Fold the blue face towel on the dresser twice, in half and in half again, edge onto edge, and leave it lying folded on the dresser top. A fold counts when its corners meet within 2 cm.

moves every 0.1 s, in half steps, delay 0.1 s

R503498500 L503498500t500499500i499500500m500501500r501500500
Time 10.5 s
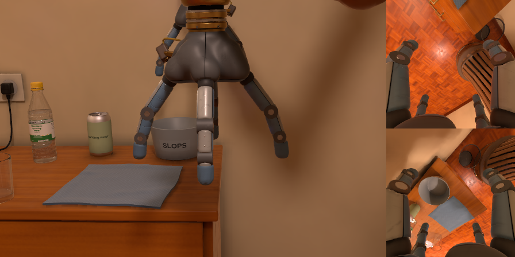C513 R504527538500600500492500400195t500390679i609500679m500609679r391500679e555468448 L505544419500600500508500600196t500610679i610500679m500390679r390500679e560478330

R502500499t500506500i494500500m500494500r506500500 L501498502500502500500t500494500i494500500m500506500r506500500
R500500497500502500500t500512500i489500500m500489500r511500500 L498500504500506500500t500488500i488500500m500512500r512500500
R499502496500504500500t500511500i489500500m500489500r511500500 L496500508500512500500t500489500i488500500m500512500r512500500
R498506494500506500500t500509500i489500500m500489500r511500500 L496500514500516500500t500491500i489500500m500511500r511500500
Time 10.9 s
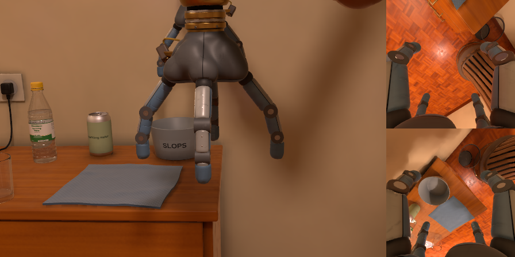C513 R504527538500600500491500400182t500399679i601500679m500601679r399500679e555468448 L504544419500600500512500599182t500601679i601500679m500399679r399500679e560478331

R495508491500508500500t500506500i489500500m500489500r511500500 L494500518500524500500t500494500i489500500m500511500r511500500
R496510488500512500500t500505500i489500500m500489500r511500500 L491502520501530502500t500495500i489500500m500511500r511500500
R496512485500514500500t500505500i489500500m500489500r511500500 L486502524501536502500t500495500i489500500m500511500r511500500e454478507
R493514482500514500500t500507500i489500500m500489500r511500500 L486502530500540500500t500493500i489500500m500511500r511500500e445474511
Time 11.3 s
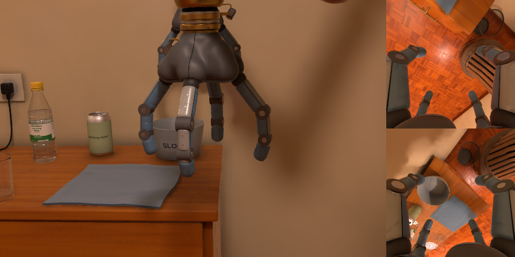C513 R503529535501600500483500401161t500408679i588500679m500588679r412500679e555467446 L502545423500600500531500595160t500592679i587500679m500413679r413500679e554475332

R490514482500514500500t500508500i489500500m500489500r511500500 L484502531500544500500t500492500i489500500m500511500r511500500e444472517
R490516482500516500500t500508500i489500500m500489500r511500500 L484502534501548502500t500491500i489500500m500511500r512500500e446470519
R492518481501520502500t500508500i489500500m500489500r511500500 L481502536501552502500t500491500i488500500m500512500r512500500e445468521
R489518478500520500500t500509500i489500500m500489500r511500500 L480502539503556500500t500491500i488500500m500512500r512500500e443466525
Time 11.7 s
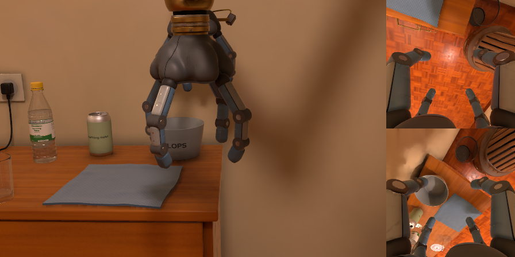C513 R500533532500600500471500404138t500417679i575500679m500575679r425500679e554465443 L498546431500600499562501578137t500582679i574500679m500426679r426500679e542469335

R488518476500520500500t500509500i488500500m500488500r512500500 L480502539502558499500t500491500i488500500m500512500r512500500e444464530
R489518478500520500500t500509500i488500500m500488500r512500500 L479502540500558500500t500491500i488500500m500512500r512500500e445464534
R489520478500522500500t500509500i488500500m500488500r512500500 L477502542501560502500t500490500i488500500m500512500r512500500e448464537
R488520479500522500500t500511500i487500500m500487500r513500500 L479502540503560500500t500488500i488500500m500512500r512500500e451464538
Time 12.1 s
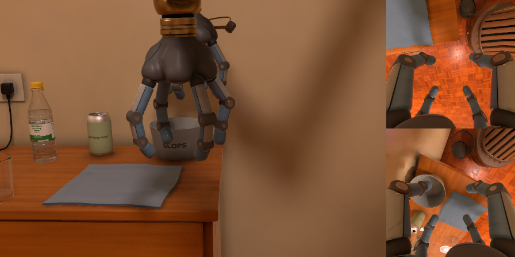C513 R497538527501600500456500410114t500428679i561500679m500561679r439500679e553463439 L493547440500600499590500543112t500571679i560500679m500440679r440500679e530461343

R488518476501522502500t500512500i487500500m500487500r513500500 L479502540502560499500t500488500i487500500m500513500r513500500e456464541
R488518476501522502500t500512500i487500500m500487500r513500500 L479504540500562500500t500488500i487500500m500513500r513500500e460466546
R489518478498522501500t500513500i487500500m500487500r513500500 L480502539501560502500t500487500i487500500m500513500r513500500e464466545
R491518479500520500500t500513500i487500500m500487500r513500500 L482502538503558500500t500487500i487500500m500513500r513500500e469468544
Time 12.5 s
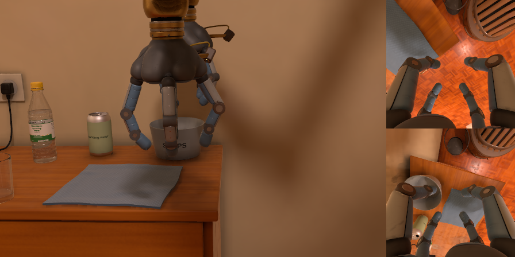C513 R494543521500600500439500420080t500444679i545500679m500545679r455500679e551459435 L488548450500600499600500491078t500554679i544500679m500456679r457500679e518452354

R489516480500520500500t500513499i488500499m500488499r512500499 L481502536503556500500t500487500i489500500m500511500r511500500e471472544
R491516479500520500500t500513499i493500499m500493499r507500499 L482502535501554502500t500487500i494500500m500506500r506500500e476474543
R493516482500518500500t500513500i495500500m500495500r505500500 L484502531501552502500t500487499i496500499m500504499r504500499
R493516482500516500500t500508500i499500500m500499500r501500500 L486506527500548500500t500495498i492500497m500508497r508500497
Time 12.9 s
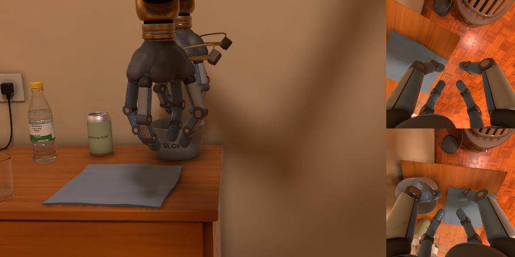C513 R491546517500600500429500429055t500459679i534500679m500534679r466500679e550457433 L484549457500600500590500456054t500539679i534500679m500466679r466500679e514447361

R494520487500516500500t500506497i486500495m500486495r514500495 L489512524500544500500t500489495i479500491m500521491r520500491
R496528488500514500500t500502500i499500500m500499500r501500500 L489516522500540500500t500499500i499500500m500501500r501500500
R495532491501512502500t500505498i494500497m500494497r506500497e492498506 L493524516501534502500t500493498i494500497m500506497r506500497
R498534491501510502500t500512496i487500494m500487494r513500494e491498508 L494528512501528502500t500504503i511500505m500489505r489500505
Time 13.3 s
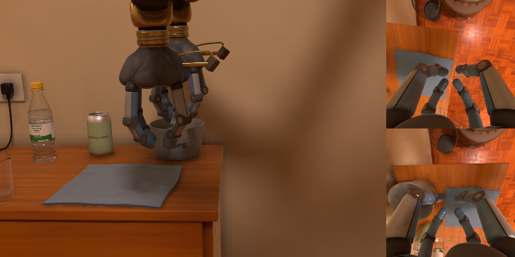C513 R490552514500600500422500438041t500466678i527500677m500527677r473500677e550456433 L481552462500600499570499429035t500531677i523500675m500477675r477500675e512444370

R501532494500508500500t500500501i504500501m500504501r496500501 L499532506500522500500t500501502
R500534497500506500500t500499501i501500501m500501501r499500501 L501532502500516500500
R502534499t500494504i512500505m500512505r488500505 L503532500501510502500e507508518
R504532499 L502532499501504502500e507508518
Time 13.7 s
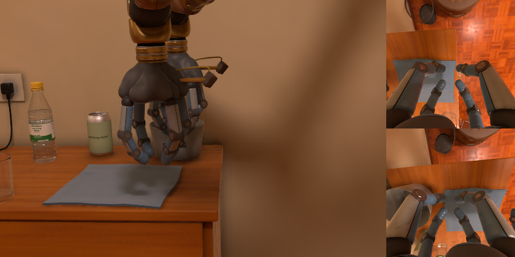C513 R489561514501600500418500442038t500469678i527500677m500527677r473500677e549457435 L480561464500600500558500418044t500532679i531500679m500469679r469500679e513446376

R503528500i505500502m500505502r495500502 L502528499i501500500m500499500
R502524499 L503524500
R502518499 L502518499
R503510500 L502512499
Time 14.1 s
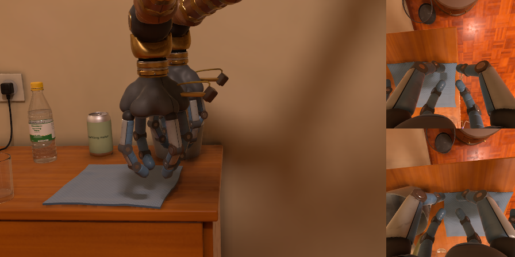C513 R489567514500600500418500442044t500468679i532500679m500532679r468500679e550459437 L480567464500600500558500418045t500532679i532500679m500468679r468500679e515448378

R502504499
R502502499 L504500499
hold
L502498499
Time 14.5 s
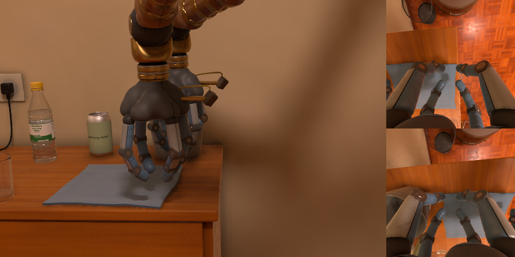C513 R489568514500600500418500442044t500468679i532500679m500532679r468500679e550460437 L480568464500600500558500418045t500532679i532500679m500468679r468500679e516448378

hold
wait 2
R504496499 L504496499
hold
R503496497
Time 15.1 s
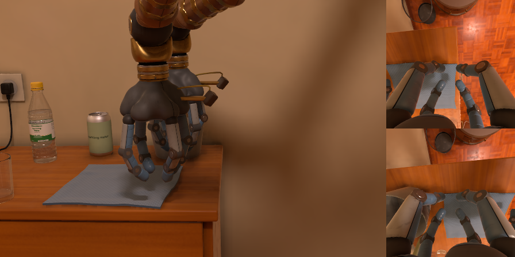C513 R489568514500600500418500442044t500468679i532500679m500532679r468500679e550460437 L480567464500600500558500418045t500532679i532500679m500468679r468500679e516448378

hold
hold
R497514500 L498514504
R494528499 L496528511
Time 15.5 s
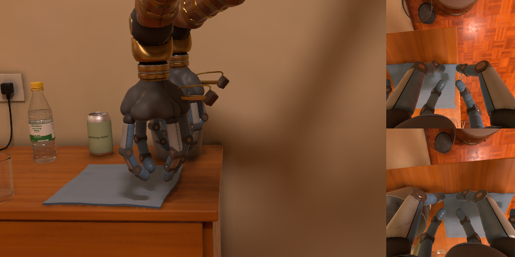C513 R489568513500600500418500442044t500468679i532500679m500532679r468500679e550460438 L480568464500600500558500418045t500532679i532500679m500468679r468500679e516449380

R493532501e488504523 L496532514
R492530499 L493530513
R494526499 L495528509
R499522498 L500524503
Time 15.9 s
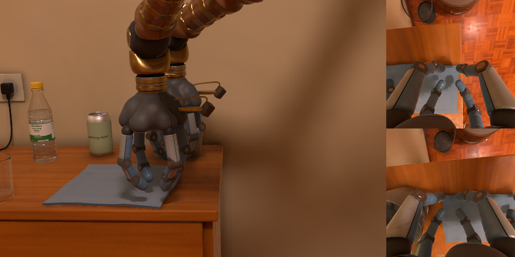C513 R487575514501600500418501442044t500468679i532500679m500532679r468500679e549461442 L478575467500600500558500418045t500532679i532500679m500468679r468500679e520451388

R500516497500500503500 L501514502
R502510499 L502508499
R503504500 L503504497
hold
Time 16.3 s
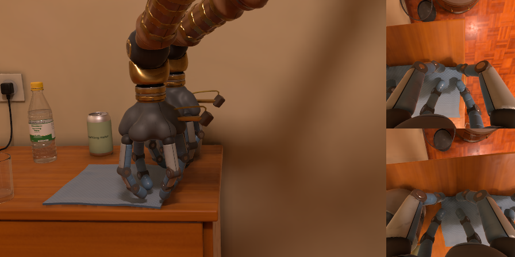C513 R487579514500600500418500442044t500468679i532500679m500532679r468500679e550462443 L478579467500600500558500418045t500532679i532500679m500468679r468500679e521452391

hold
hold
R503500497 L502500499
R502504499 L502502499
R502506499 L503504497
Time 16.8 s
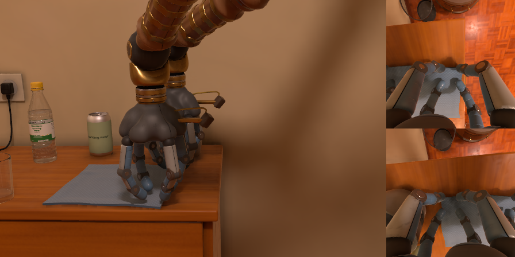C513 R487579514500600500418500442044t500468679i532500679m500532679r468500679e550463444 L478579468500600500558500418045t500532679i532500679m500468679r468500679e522452391

R502506499 L503506497
R502506499 L502506499
R502506499 L502504499
R502506499 L504502499
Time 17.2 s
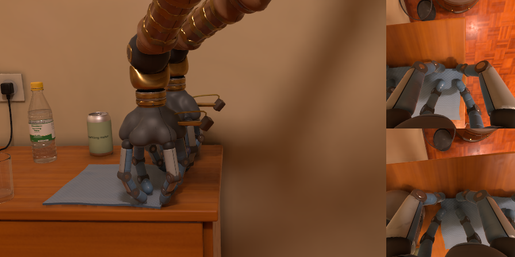C513 R487581514500600500418500442044t500468679i532500679m500532679r468500679e550463444 L478581468500600500558500418045t500532679i532500679m500468679r468500679e522452392

R502506499 L504504499
R502506499 L503504497
R503508497 L503506497
Rt500506499i495500500m500496500r504501500 Lt500495500i495500500m500505500r505500500
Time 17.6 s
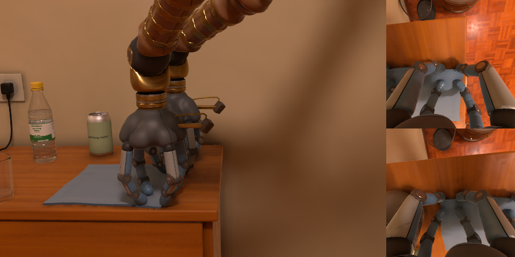C513 R487582514499600500418499442044t500468679i532500679m500531678r469500678e550463445 L478582468500600500558500418045t500532679i532500679m500468679r468500679e523453393

Rt500506500
Rt500506500i495500500 Lt500495500i495500500r505500500
Rt500505500i494500500m500496501r504500501 Lt500495500i494500500m500505500r505500500
Rt500505500i495500500m499501501 L505506496t500495500i494500500m500505500r505500500
